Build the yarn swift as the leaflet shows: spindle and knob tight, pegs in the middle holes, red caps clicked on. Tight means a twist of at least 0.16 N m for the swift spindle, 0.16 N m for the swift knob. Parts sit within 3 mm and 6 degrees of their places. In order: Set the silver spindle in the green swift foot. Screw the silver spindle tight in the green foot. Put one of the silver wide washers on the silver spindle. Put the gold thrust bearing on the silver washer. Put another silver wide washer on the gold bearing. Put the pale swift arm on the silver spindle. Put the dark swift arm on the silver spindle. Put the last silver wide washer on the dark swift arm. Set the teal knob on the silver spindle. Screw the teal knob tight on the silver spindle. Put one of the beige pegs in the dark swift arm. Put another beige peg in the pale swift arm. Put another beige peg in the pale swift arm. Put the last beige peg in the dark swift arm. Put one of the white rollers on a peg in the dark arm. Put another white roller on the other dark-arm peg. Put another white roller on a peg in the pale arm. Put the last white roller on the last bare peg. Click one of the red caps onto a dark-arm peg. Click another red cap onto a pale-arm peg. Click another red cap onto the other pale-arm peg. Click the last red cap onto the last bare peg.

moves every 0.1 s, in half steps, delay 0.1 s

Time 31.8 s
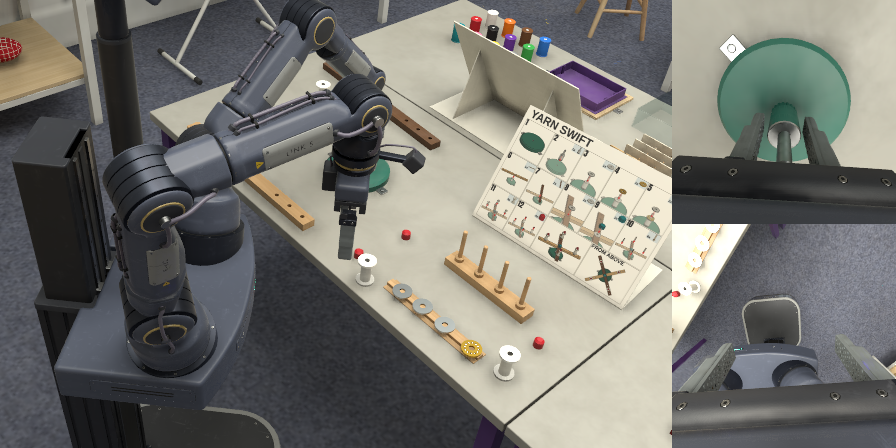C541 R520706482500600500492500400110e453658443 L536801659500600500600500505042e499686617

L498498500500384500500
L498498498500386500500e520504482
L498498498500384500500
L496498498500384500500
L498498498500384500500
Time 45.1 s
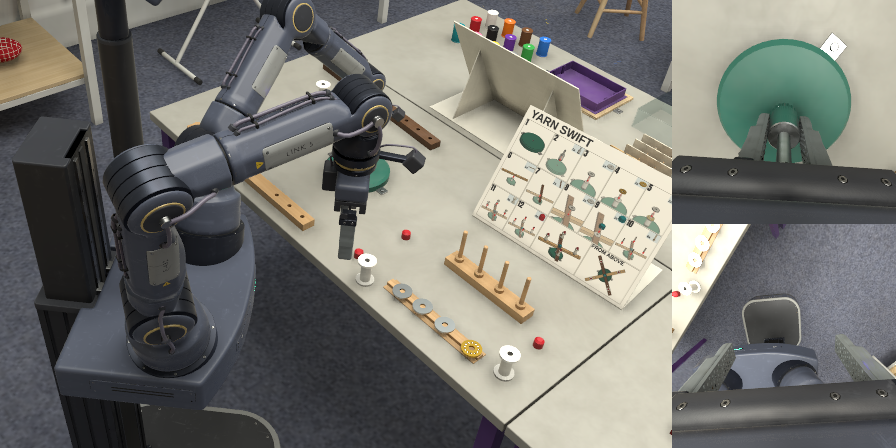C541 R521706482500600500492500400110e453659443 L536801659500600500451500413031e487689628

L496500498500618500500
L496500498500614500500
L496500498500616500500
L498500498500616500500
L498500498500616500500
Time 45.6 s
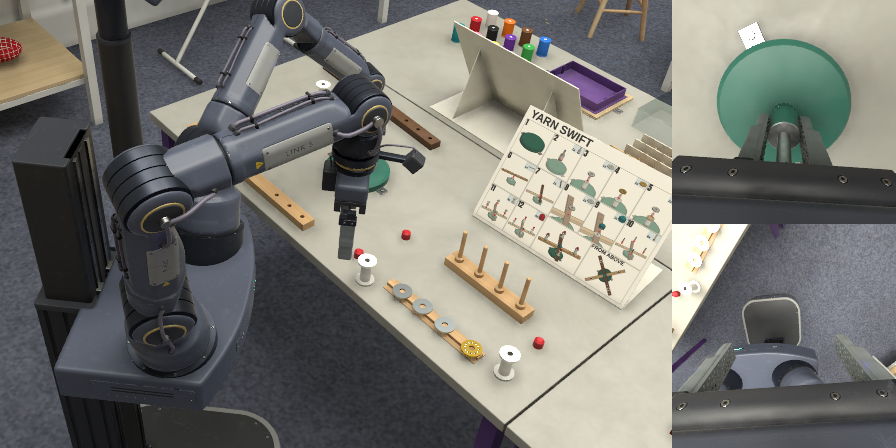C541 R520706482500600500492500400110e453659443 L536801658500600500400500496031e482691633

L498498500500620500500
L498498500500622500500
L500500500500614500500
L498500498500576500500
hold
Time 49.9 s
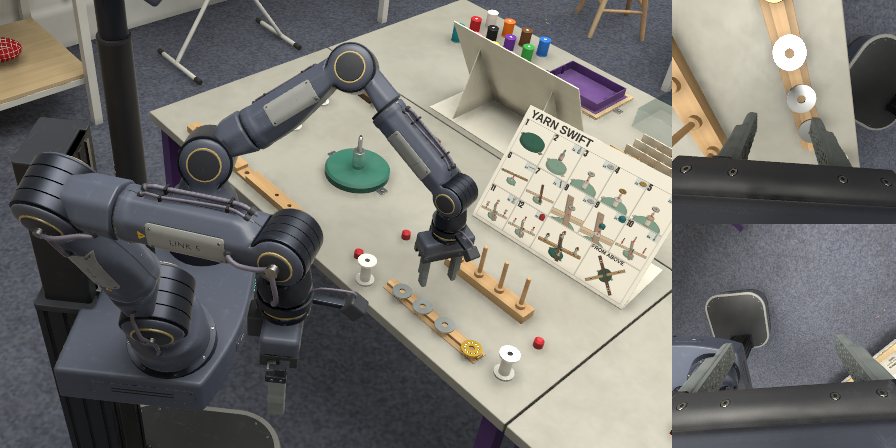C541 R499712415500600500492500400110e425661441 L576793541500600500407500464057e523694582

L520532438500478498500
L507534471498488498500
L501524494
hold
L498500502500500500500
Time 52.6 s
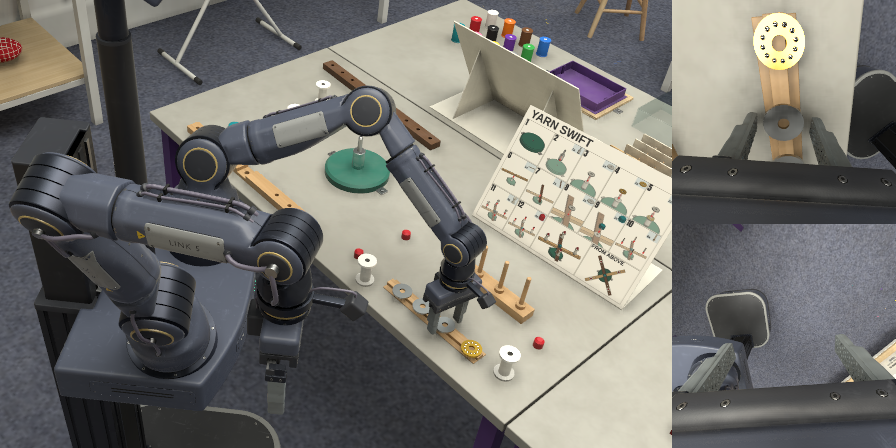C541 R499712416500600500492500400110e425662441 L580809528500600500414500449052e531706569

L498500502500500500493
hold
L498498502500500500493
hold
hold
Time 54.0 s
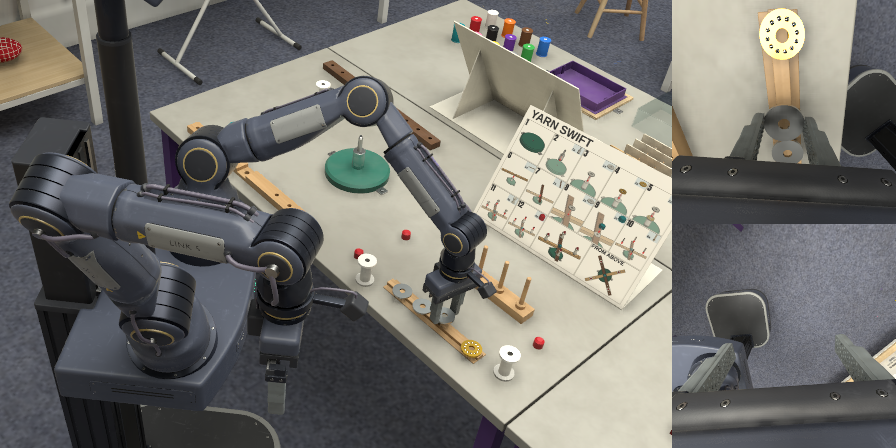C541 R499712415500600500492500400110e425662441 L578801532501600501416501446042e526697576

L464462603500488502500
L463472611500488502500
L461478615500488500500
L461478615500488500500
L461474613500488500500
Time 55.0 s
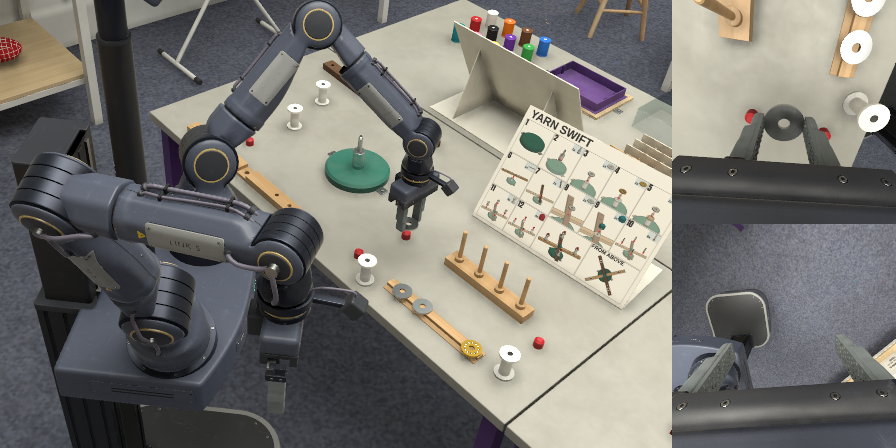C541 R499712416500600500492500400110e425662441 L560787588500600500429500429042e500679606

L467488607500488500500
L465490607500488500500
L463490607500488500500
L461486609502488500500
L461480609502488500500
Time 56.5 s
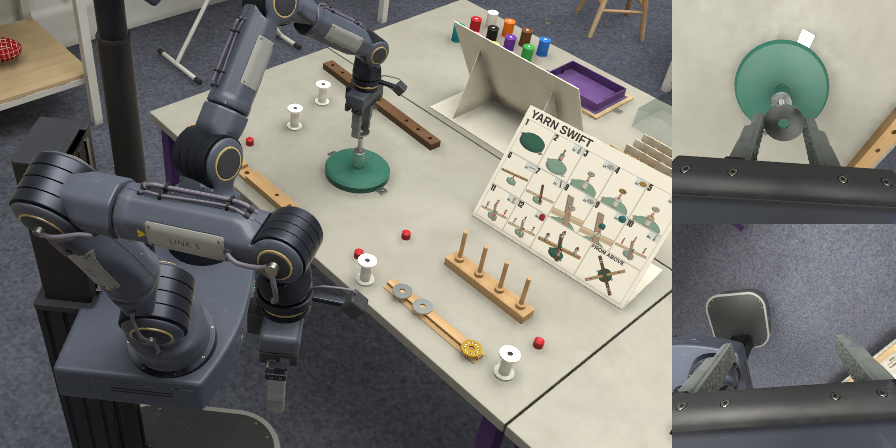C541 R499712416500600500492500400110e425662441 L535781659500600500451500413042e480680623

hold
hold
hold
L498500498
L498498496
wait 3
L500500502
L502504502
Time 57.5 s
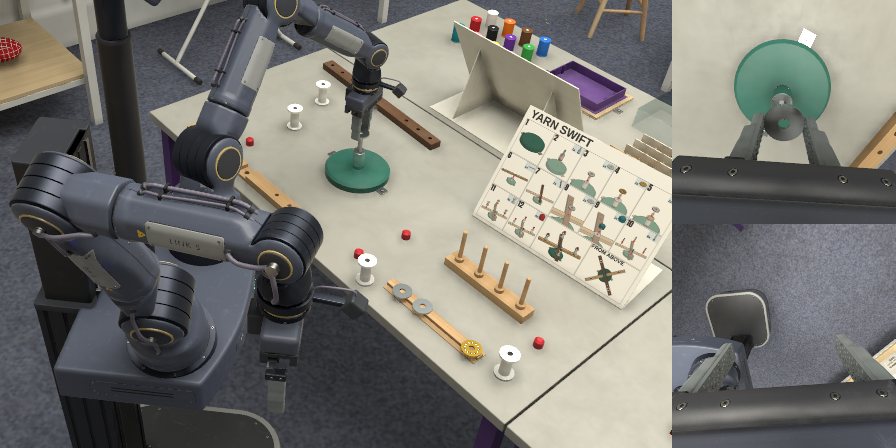C541 R499712416500600500492500400110e425662441 L535781658500600500451500413042e481680623

L500508502
L500514500
L500522500
L500530500
L498538502500500498500
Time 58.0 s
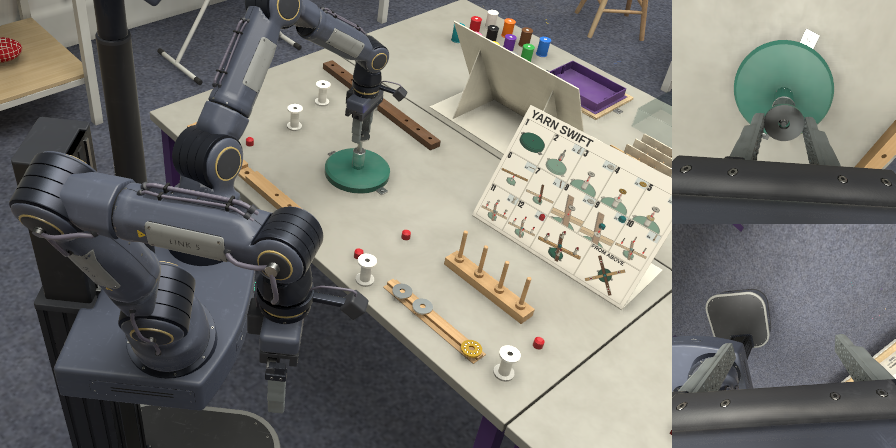C541 R499712416500600500492500400110e425662441 L536785659500600500451500413042e482681624

L498542504
L498534502
L498526502
hold
L498504500
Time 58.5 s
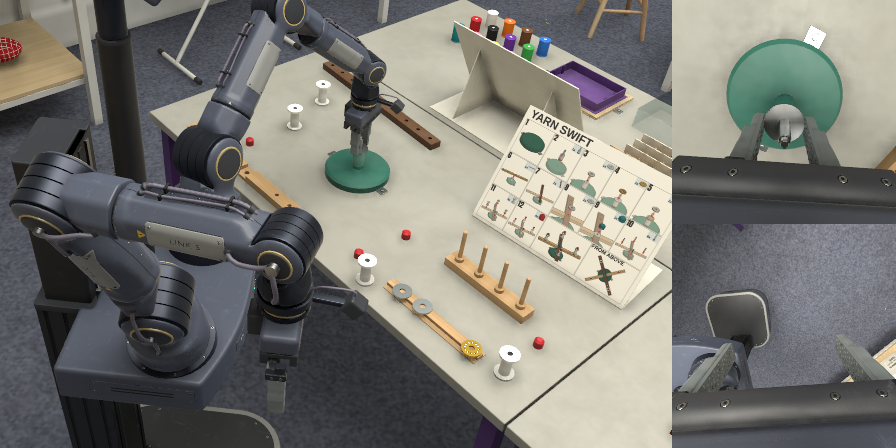C541 R499712416500600500492500400110e425662441 L536794659500600500451500413042e484686627

hold
hold
L498500502500500500515
hold
hold
hold
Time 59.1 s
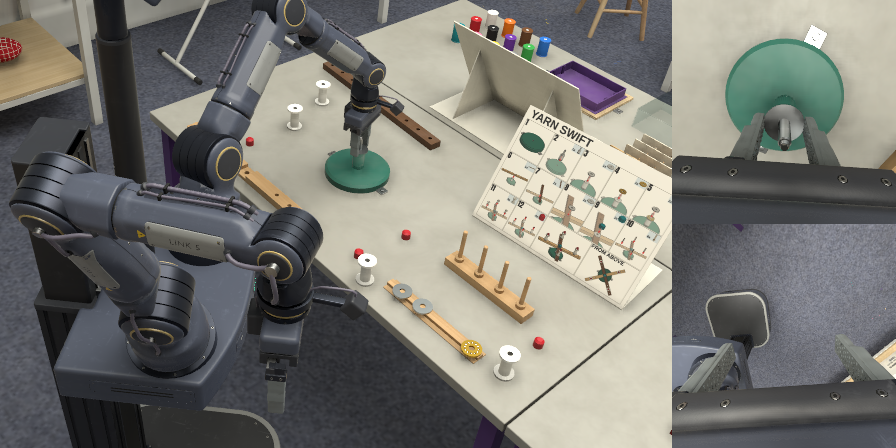C541 R499712416500600500492500400110e425662441 L536794659501600500451500413046e484686627

L498498498
hold
hold
hold
L498472500
L498444498
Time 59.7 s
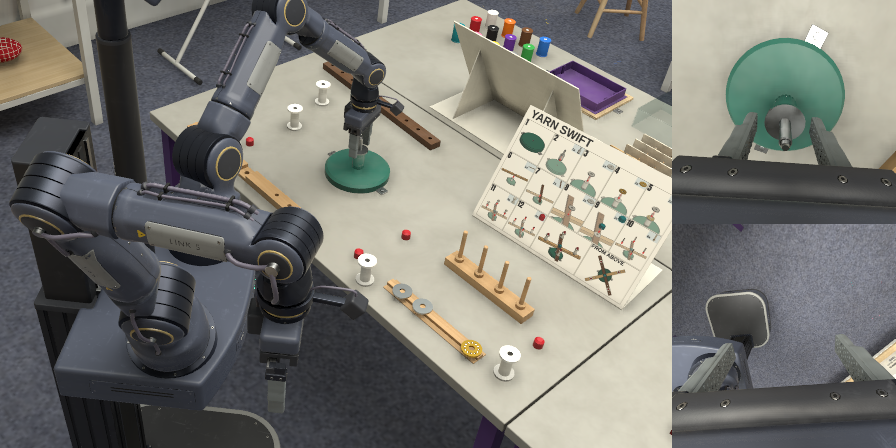C541 R499712416500600500492500400110e425662441 L536794659500600500451500413057e484685627

L503418488500500500500
L509410473
L520432442
L531460411500502500500
L539488391
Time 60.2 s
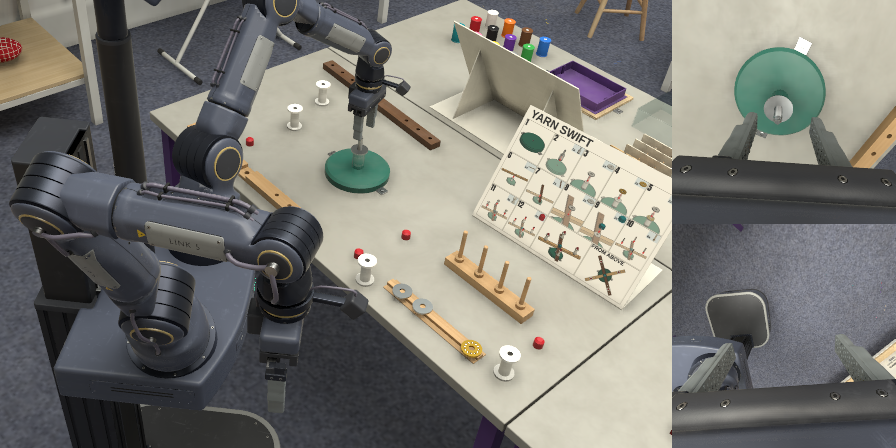C541 R499712416500600500492500400110e425662441 L539777651500600500451500413057e480676618

L541502393500504500500
L538512395e523500486
L538516397498504500500
L538516395
L539518391500502500500
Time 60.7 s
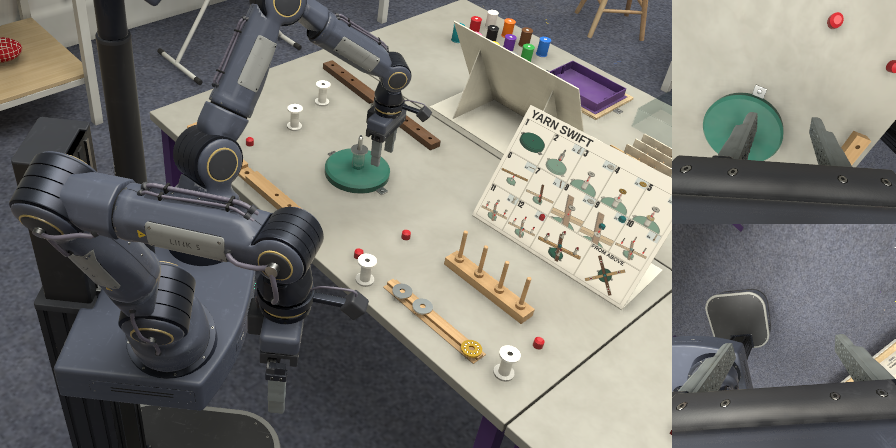C541 R499712416500600500492500400110e425661441 L549778624500600500448500414057e487675614

L539518387500502500500
L539518387500504500500
L539516391
L543516394
L543516394500502500500
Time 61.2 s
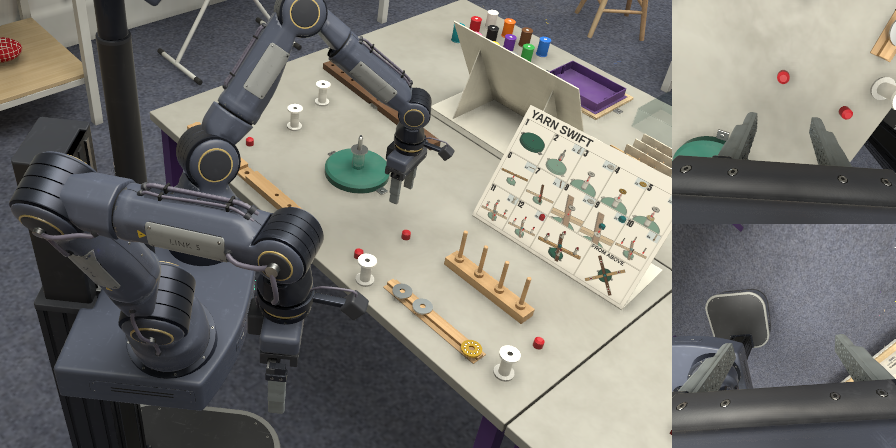C541 R499712416500600500492500400110e425661441 L559783599500600500446500416057e497677608

L543516394500504500500
L541518389
L539518391498502498500
L539518391498504498500
L538518395e551538447
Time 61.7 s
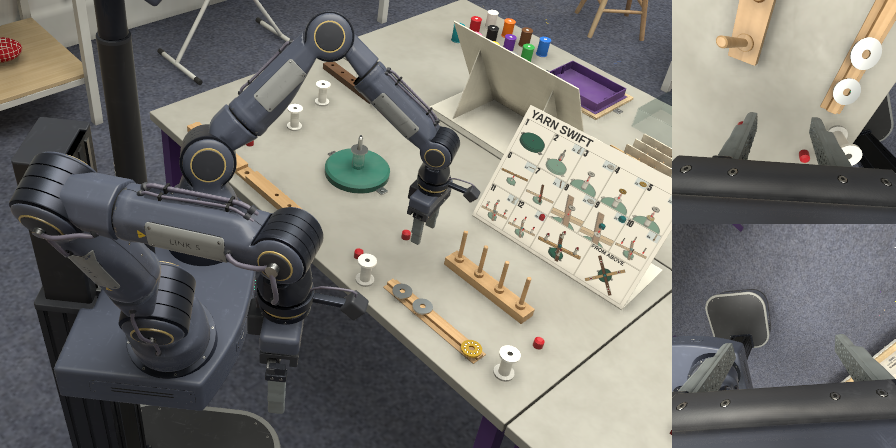C541 R499712416500600500492500400110e425661441 L571788568500600500445500417057e514685593

L540516395500504500500
L541514393
L541512391
L539514389498502498500
L539516387498504498500
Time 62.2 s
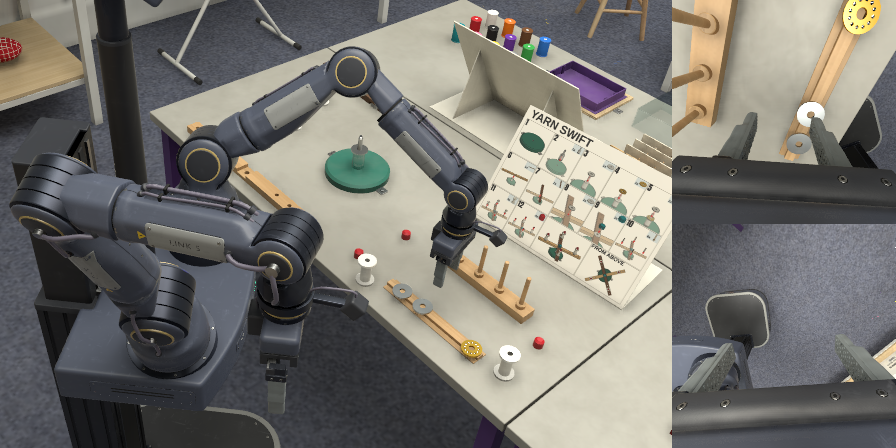C541 R499712416500600500492500400110e425662441 L582792541500600500443500418057e526696575

L537516391
L539520393500502500500
L536524401500502500500
L524530436
L511534469500502498500
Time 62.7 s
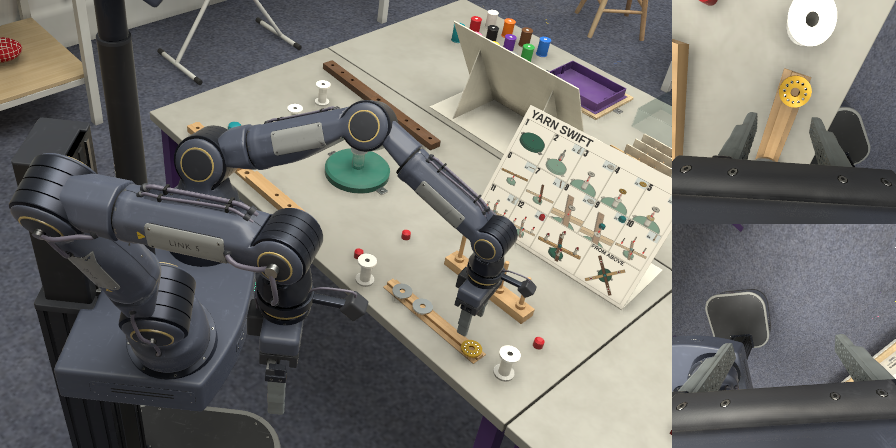C541 R499712415500600500492500400110e425662441 L591797516499600500441500419057e531710557

L503524494
hold
hold
hold
hold
hold
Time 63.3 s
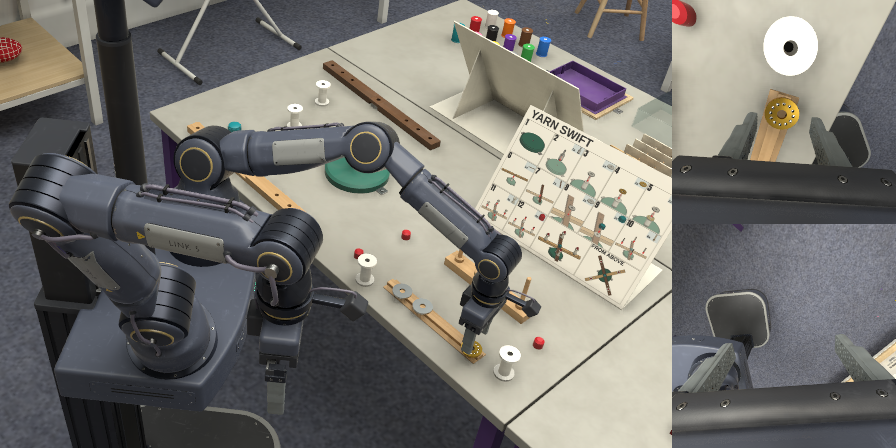C541 R499712415500600500492500400110e425662441 L593802511500600500440500420057e532715553

L498498504
L497498506
hold
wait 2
L500518502
L502536504498500500500
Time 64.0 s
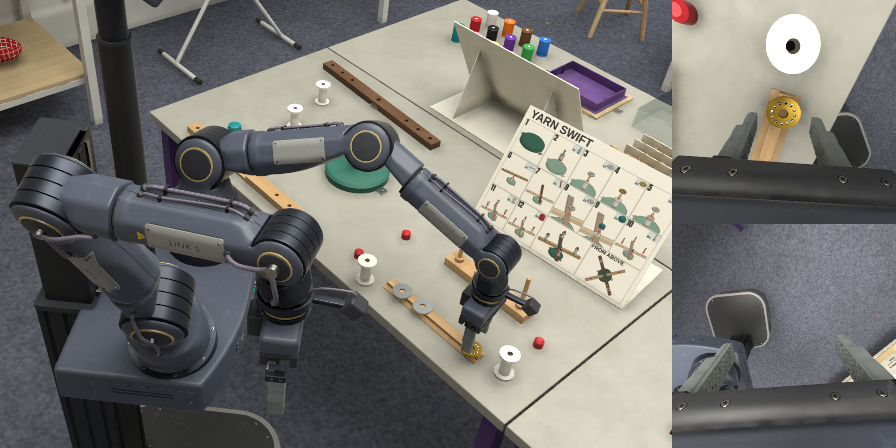C541 R499712415500600500492500400110e425662441 L593803512500600500440500420057e533715553

L500542504
L500528504
L498516502
hold
hold
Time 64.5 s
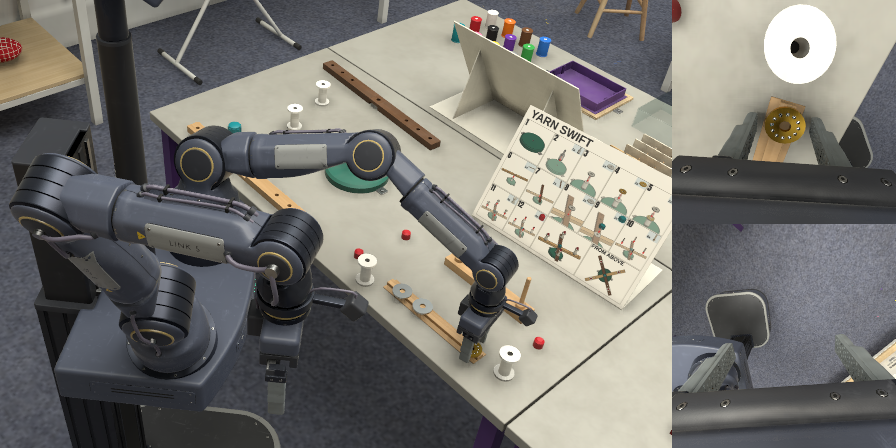C541 R499712415500600500492500400110e425662441 L593810512500600500440500420057e534719553

L498498502500500500493
hold
hold
L498498502500500500493
hold
L498498502500500500493
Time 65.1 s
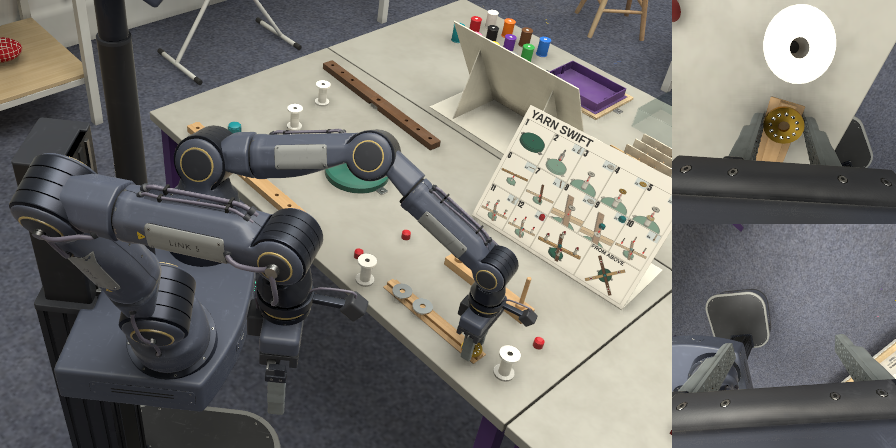C541 R499712415500600500492500400110e425662441 L593810512500600500440500420044e534719553

hold
L498498502500500498493
hold
L498498502500500500500
hold
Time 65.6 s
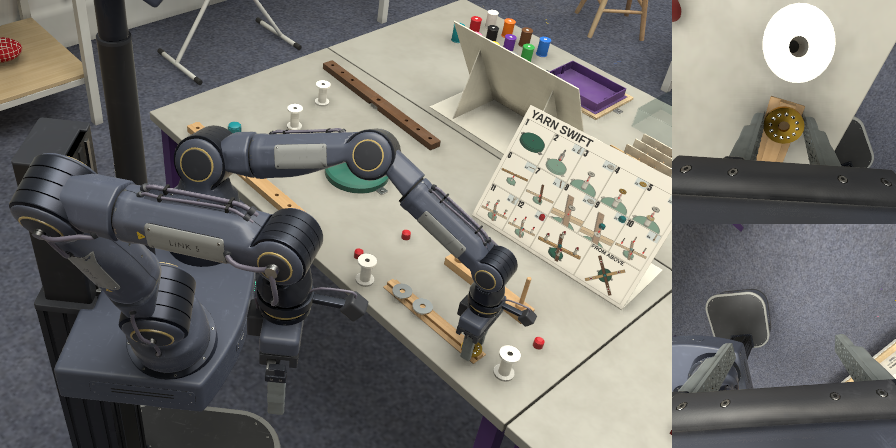C541 R499712415500600500492500400110e425662441 L593810512501600500440500420043e534719553

hold
hold
L495480512
L490462525
L478454556500498500500e491442555
L464462585e486434581
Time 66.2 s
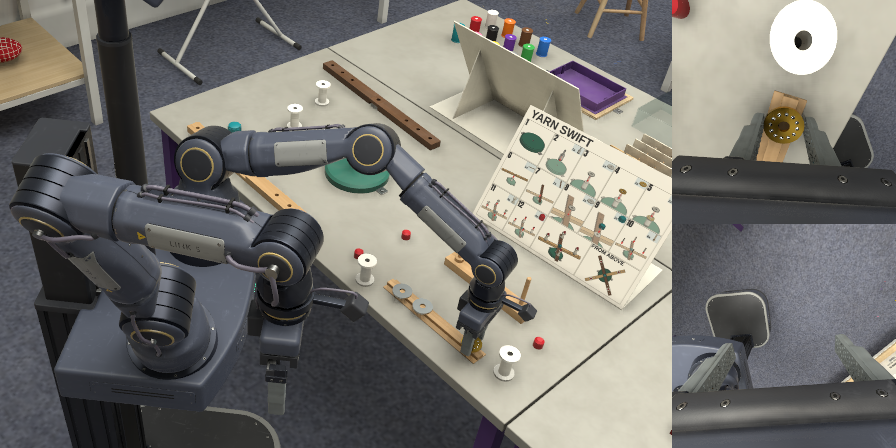C541 R499712415500600500492500400110e425662441 L592805515500600500440500420043e533712558

L455468606498498500500e477426592
L451474612498496500500e470430585
L451478610e468444581
L453480606502498502500
L455482610502498502500
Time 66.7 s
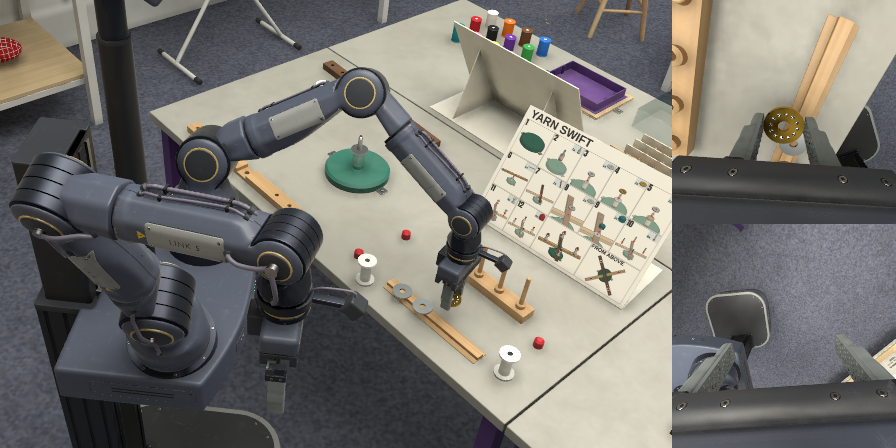C541 R499712416500600500492500400110e425662441 L582799539501600499442500418043e527698576

L455482610500496500500
L457480606
L460478605500498500500
L459478609502498502500
L459478611500496502500
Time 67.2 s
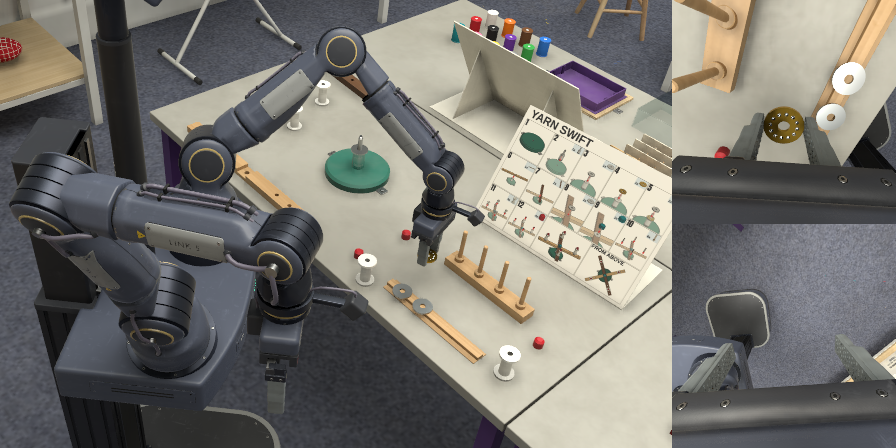C541 R499712416500600500492500400110e425662441 L570793569501600499444500417043e513686597

L457478612500496500500
L455478614
L455478612502498500500
L455476610
L455474612500496500500
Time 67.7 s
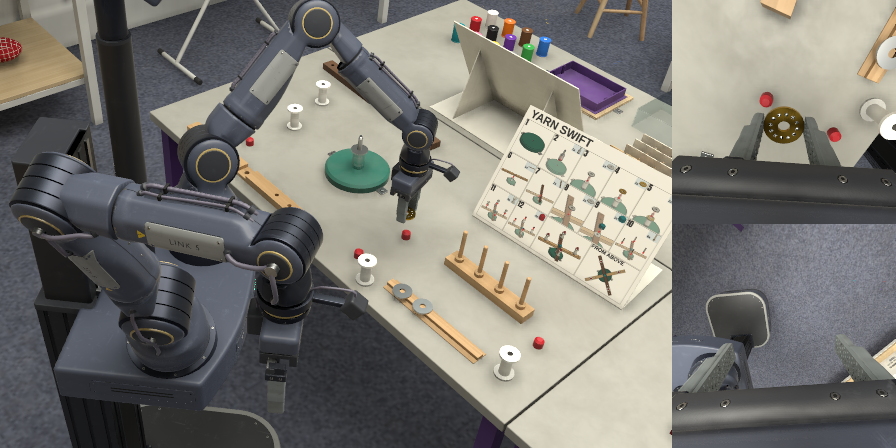C541 R499712416500600500492500400110e425662441 L559788598501600500446500416043e498679609

L455476610
L457480608500496500500
L459482607
L459478607500496500500
L458478604e463500527
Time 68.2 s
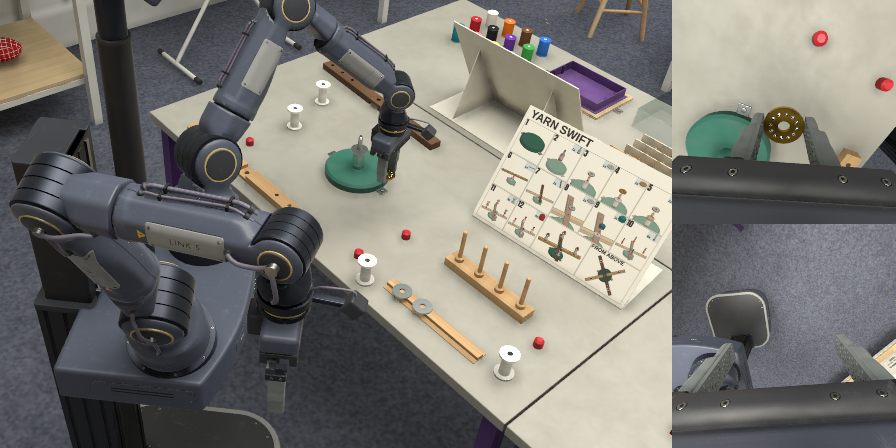C541 R499712416500600500492500400110e425662441 L550783623501600500448500414043e488677615

L453476610502498500500e463502527
L451480612502498500500
L456484604500496500500
L465490589
L480506556
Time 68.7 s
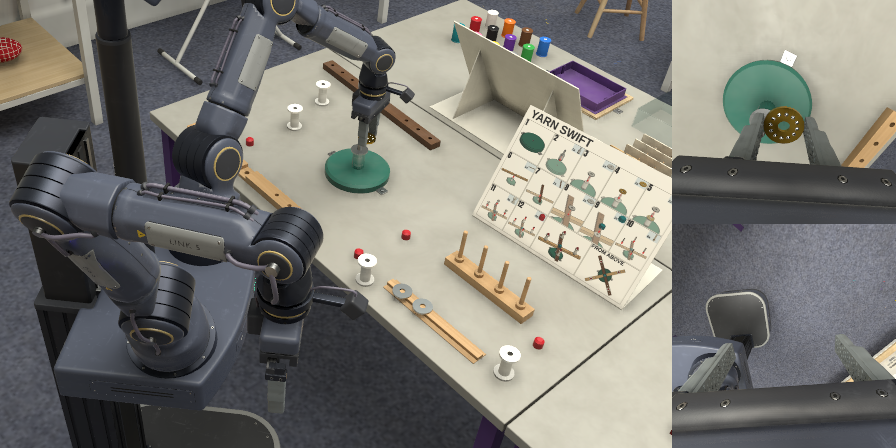C541 R499712416500600500492500400110e425661441 L538778653501600499451500413043e479678622

L492520525
L497518506502500500500
hold
L498498498
hold
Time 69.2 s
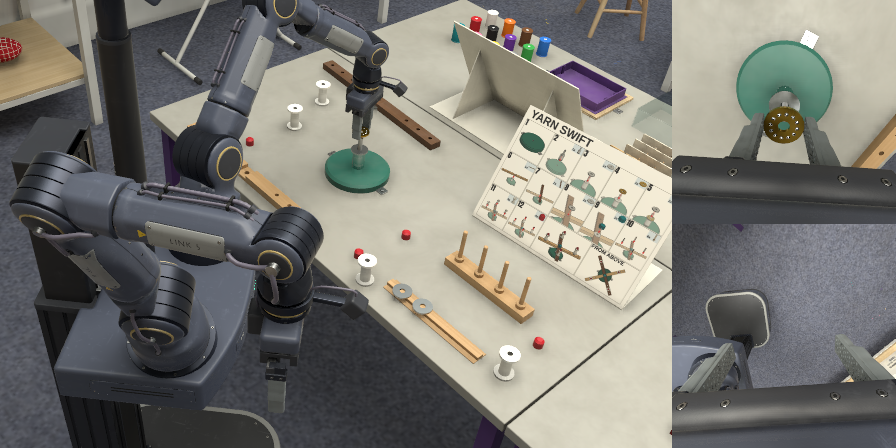C541 R499712416500600500492500400110e425661441 L536781659500600500451500413043e480680624

hold
hold
L498498496
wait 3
L498500498
L500502498
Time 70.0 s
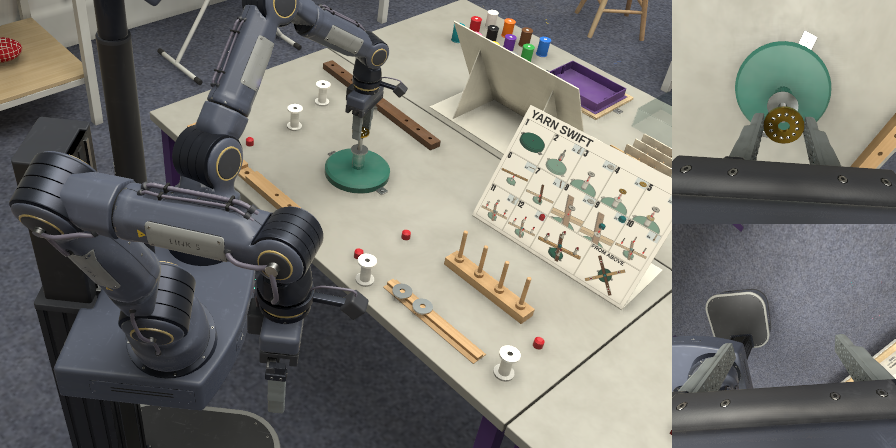C541 R499712416500600500492500400110e425661441 L536781659500600500451500413043e480680624

L500508498
L500512500
L498518500
L496524500
L496534498
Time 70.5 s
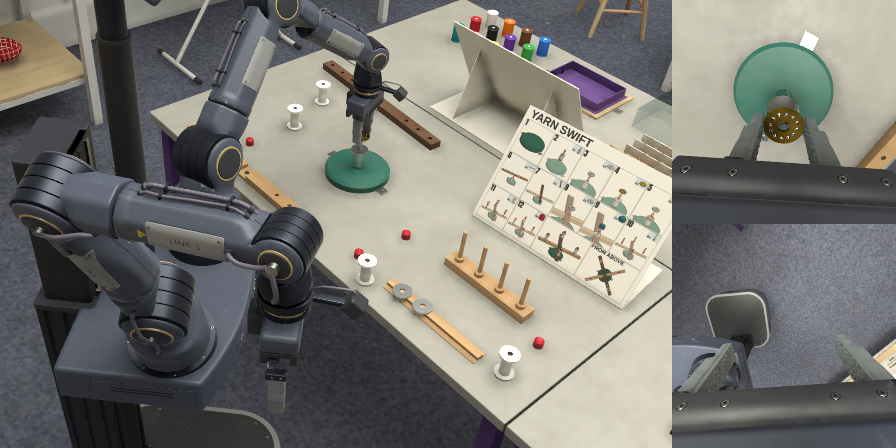C541 R499712416500600500492500400110e425661441 L536785659500600500451500413043e481682625

L498540496
L498534498
L498526498
L498512500
hold
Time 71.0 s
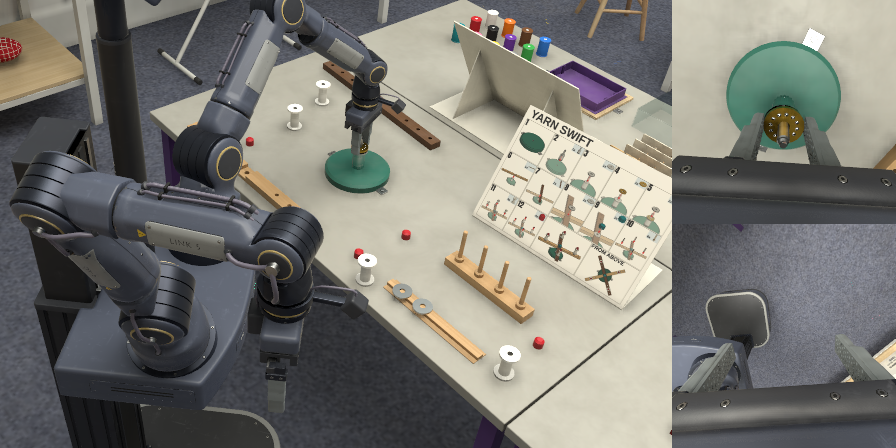C541 R499712416500600500492500400110e425661441 L536793659500600500451500413043e483685627

hold
L498498498
L498498498500500500515
L498498498500500500514
hold
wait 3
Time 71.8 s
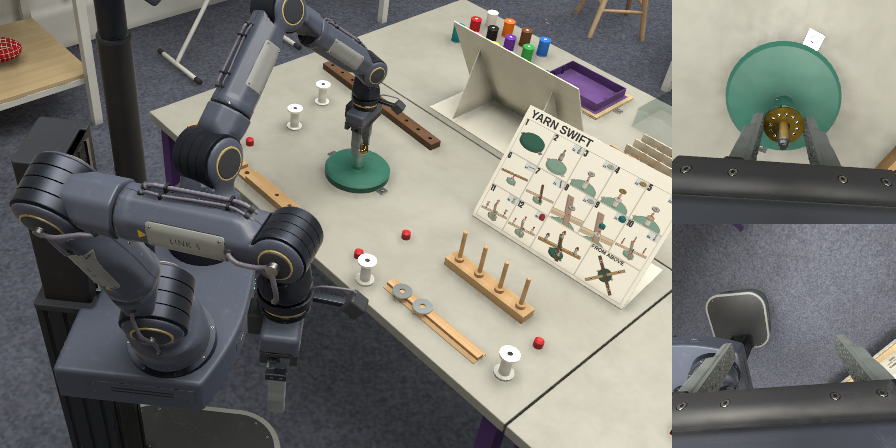C541 R499712416500600500492500400110e425661441 L536793658500600500451500413056e484686627

hold
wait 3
L498474500
L498446498
L503418486
L509412467
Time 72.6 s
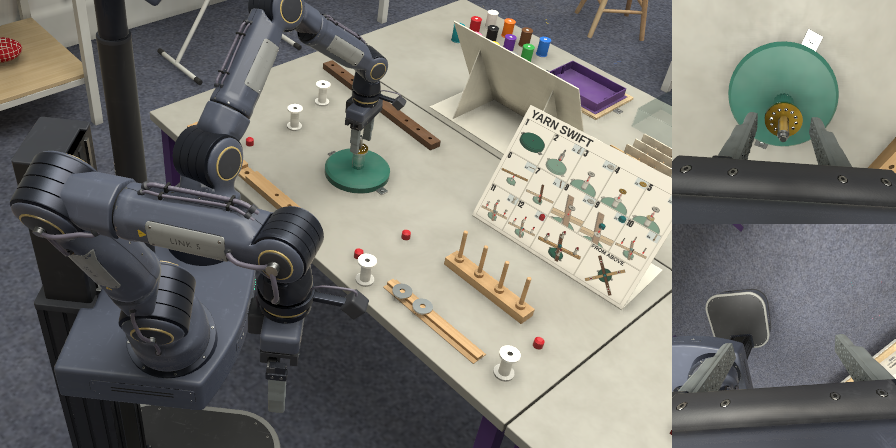C541 R499712416500600500492500400110e425661441 L536788658500600500451500413057e482683626

L518436435500502500500
L525470408500504500500
L531500390500504500500
L531514386500504500500
L529520386
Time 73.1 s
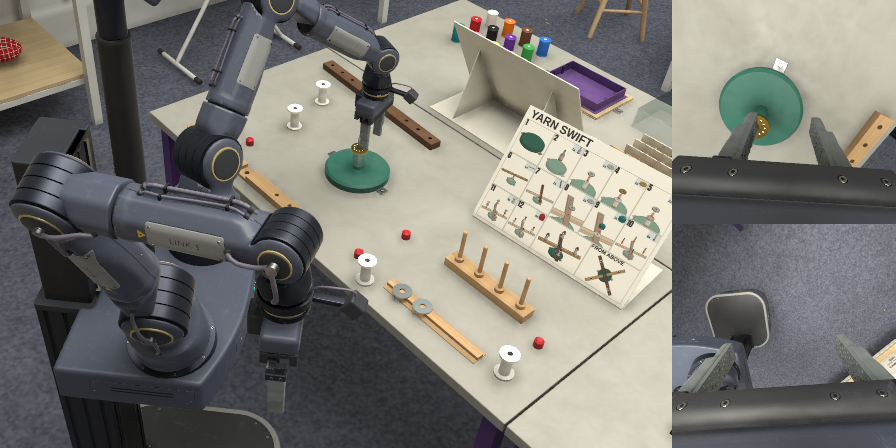C541 R499712416500600500492500400110e425661441 L542776641500600500449500414057e480675617

L527520388498504500500
L527518392498504500500
L526518396500504500500
L527518392500504500500e538510484
L525520390
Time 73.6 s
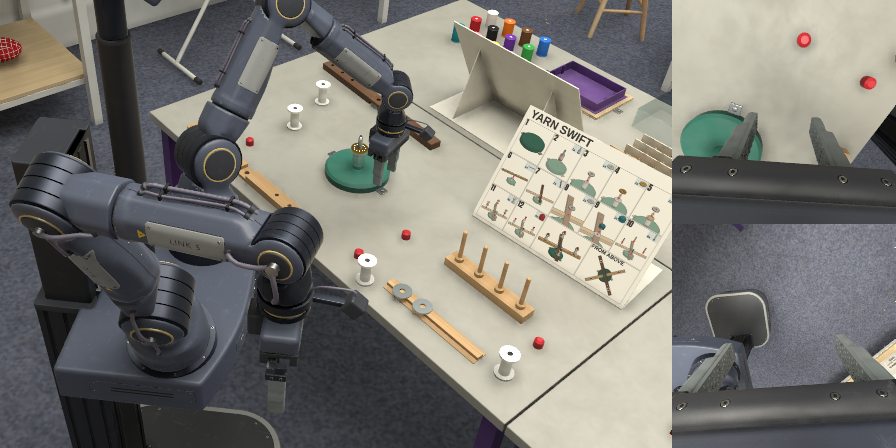C541 R499712416500600500492500400110e425661441 L550781613500600500447500415057e488674612

L527520386498504500500
L528520382
L525522384500504500500
L523522386
L525522384500504498500
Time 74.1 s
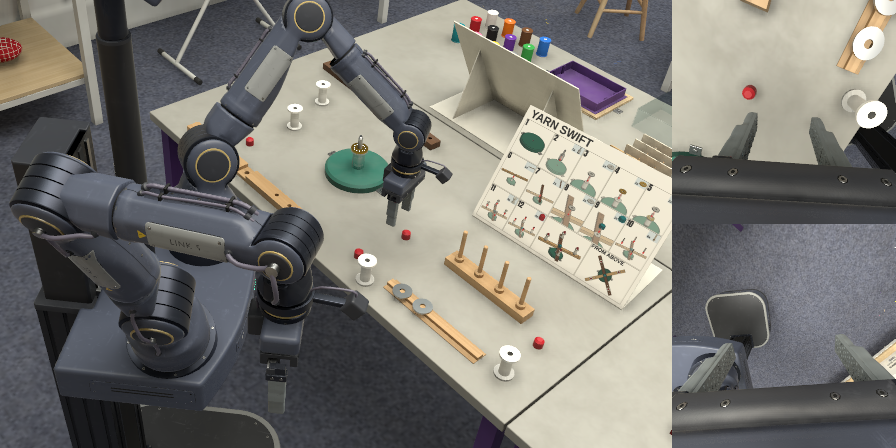C541 R499712416500600500492500400110e425662441 L557788581500600500444500417057e503679602

L531522386
L531522390498504500500
L531522390498504500500
L528524396
L526528402500504498500
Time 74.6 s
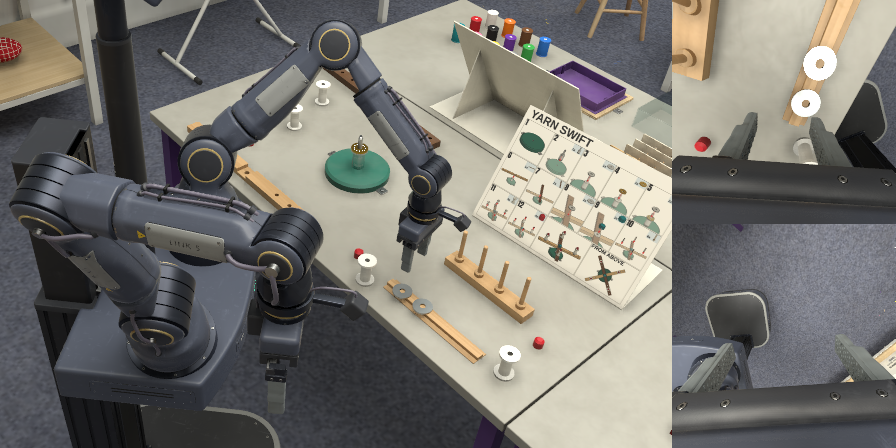C541 R499712416500600500492500400110e425662441 L565794552500600500441500419057e517686586

L519532431
L509534467e526532480
L503524492e514522497
L500508500498500500500
hold
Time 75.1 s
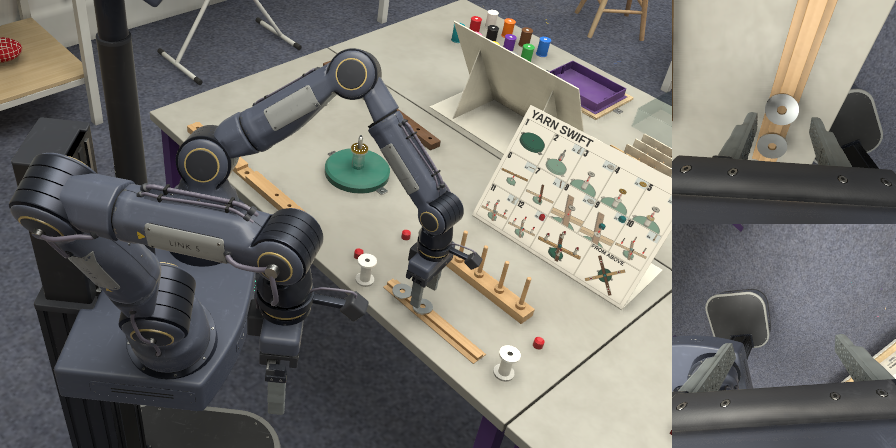C541 R499712416500600500492500400110e425662441 L569801540500600500440500420057e523693580

hold
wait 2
L498498504
L497498506
hold
hold
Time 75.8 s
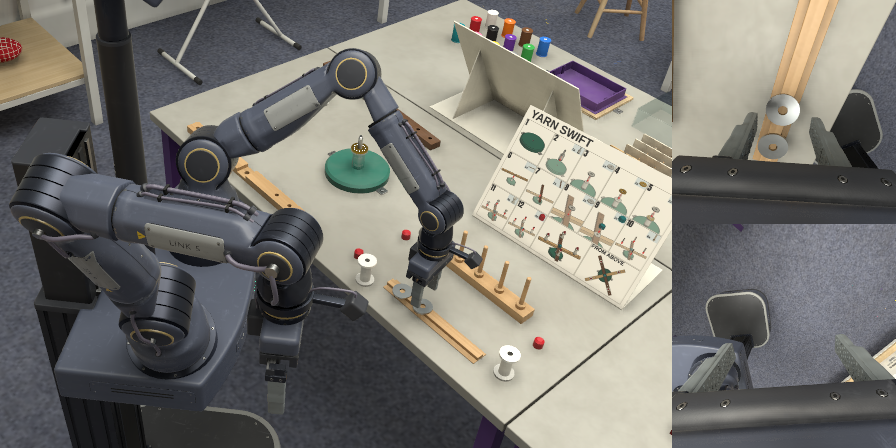C541 R499712416500600500492500400110e425662441 L569801540500600500440500420057e523693580

hold
L500520502
L500540502
L498546502
L498532498
L498516498
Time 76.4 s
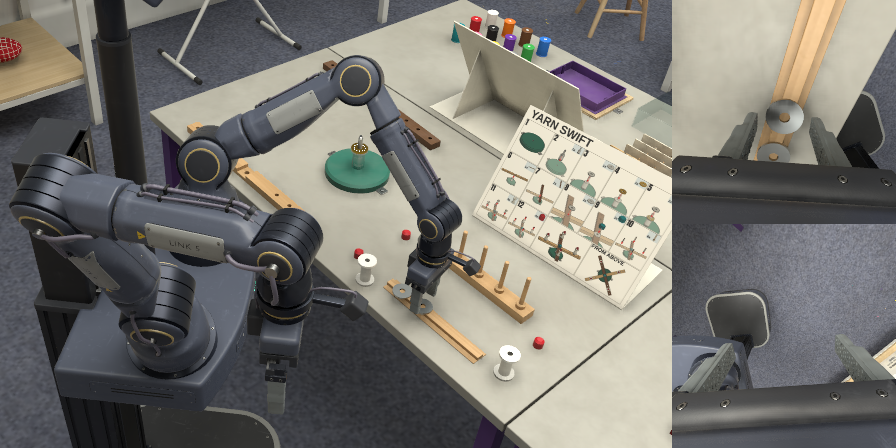C541 R499712416500600500492500400110e425662441 L569808540500600500440500420057e526697579

hold
hold
L498498502500500500493
hold
hold
hold
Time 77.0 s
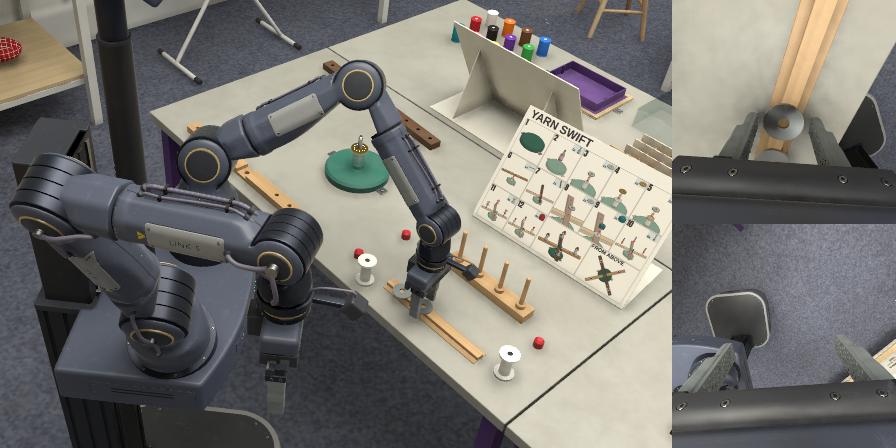C541 R499712416500600500492500400110e425662441 L569809540500600500440500420050e526697578

L498500502500500500493
hold
L498500502500500500493
L498498500
L498498500500500500493
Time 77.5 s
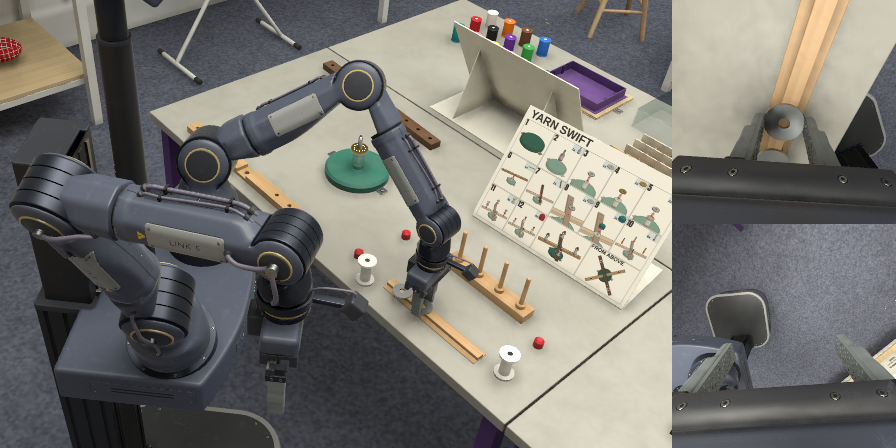C541 R499712416500600500492500400110e425662441 L569809540500600500440500420042e526697578

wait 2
L497480508
L494464522
L485458551500498500500
L476462580500496500500
L468468599
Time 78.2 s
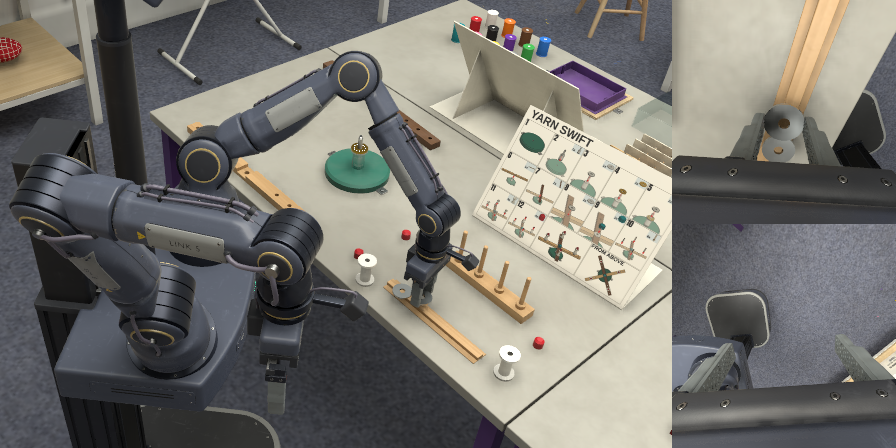C541 R499712415500600500492500400110e425662441 L568804545500600500441500420042e523693582

L465470607500496500500
L468474605
L469472608500496500500
L469474608
L469474610500496500500
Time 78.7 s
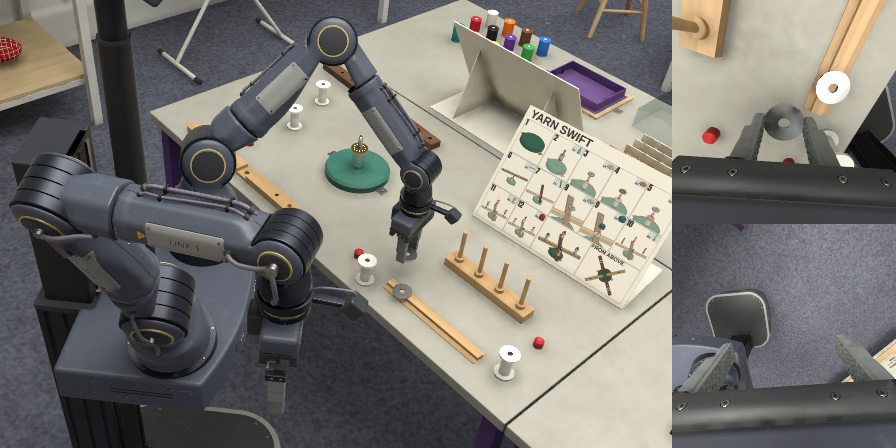C541 R499712416500600500492500400110e425662441 L560797571501600499443500418042e510684598

L472476604
L472474602502496500500
L470474600
L466474601500496500500e448486537
L464476605e448490535
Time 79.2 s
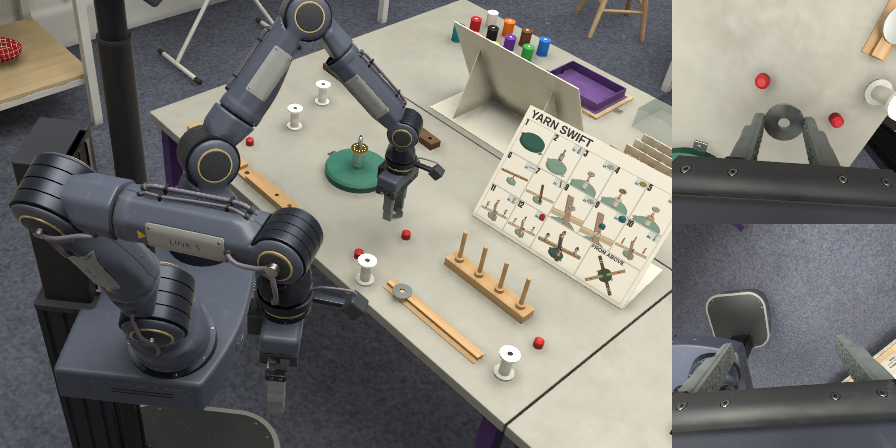C541 R499712416500600500492500400110e425662441 L552790600501600500446500416042e494678611

L466478603500496500500e455492528
L470478604e462496522
L472476604502496500500e466498523
L472476604e470500521
L470476604500496500500
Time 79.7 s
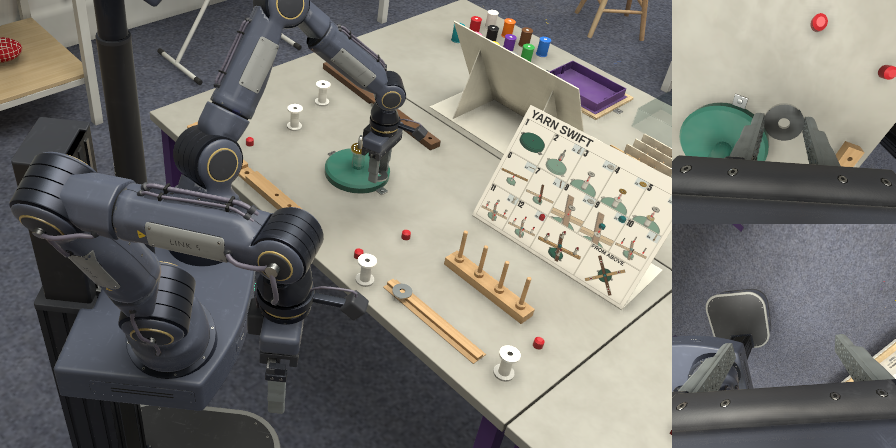C541 R499712416500600500492500400110e425662441 L545784627500600500448500414042e483676617

L471474608500496500500
L472474606500496500500
L474478598
L474486586500498500500
L481504554
